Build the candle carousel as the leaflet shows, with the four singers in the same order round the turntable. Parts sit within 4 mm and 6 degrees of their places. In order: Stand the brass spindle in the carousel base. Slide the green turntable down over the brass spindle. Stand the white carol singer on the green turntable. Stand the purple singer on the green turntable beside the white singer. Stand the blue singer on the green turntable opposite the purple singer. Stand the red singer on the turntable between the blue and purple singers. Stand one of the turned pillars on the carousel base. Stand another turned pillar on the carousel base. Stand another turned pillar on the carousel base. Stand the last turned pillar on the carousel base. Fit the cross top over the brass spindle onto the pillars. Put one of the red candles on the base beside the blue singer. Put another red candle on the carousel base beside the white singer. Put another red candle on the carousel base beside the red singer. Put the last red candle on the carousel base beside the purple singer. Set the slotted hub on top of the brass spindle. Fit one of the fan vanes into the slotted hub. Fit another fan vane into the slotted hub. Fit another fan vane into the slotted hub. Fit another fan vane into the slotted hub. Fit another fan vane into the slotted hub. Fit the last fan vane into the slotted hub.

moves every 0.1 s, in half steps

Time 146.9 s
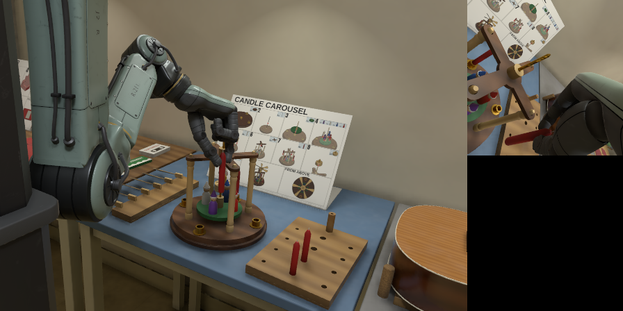C519 R498573453532590472580490560000t520544648i522572650m508554575r487551567e455554367

R394494546499474503500
R394500556500470504500
R409508565502468506500
R430516573502468506500
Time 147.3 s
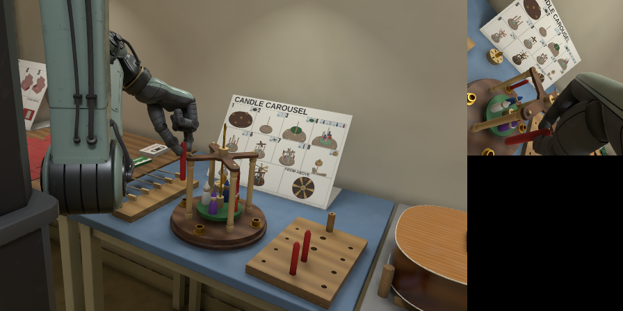C519 R476573465537591480565491576000t520544648i522572650m508554575r487551567e457554373

R461528577500468504500
R492544576500470504500
R514558570503476505500
R524568560505478504500
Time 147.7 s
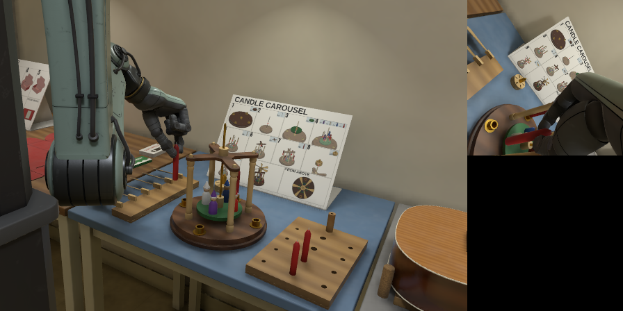C519 R472582481538592487547492588000t520544648i522572650m508554575r487551567e455554379

R525566550504482502500
R522558538504486502500
R512548523
R505538508503496501500
